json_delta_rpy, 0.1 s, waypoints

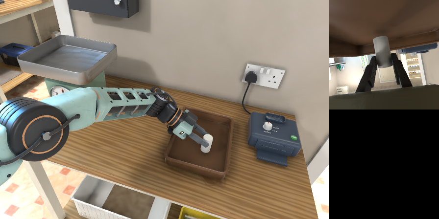R 743 -449 59, 0 -87 -50, 100 0 0, 30. Camera 195 -433 612, 75 20 -63, 30 -95 5

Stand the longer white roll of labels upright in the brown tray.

{"arm": {"position": {"x": -0.6, "y": 0.0, "z": -3.5}, "rotation": {"roll": 0.1, "pitch": 0.0, "yaw": 0.0}, "grip": 0.01}}
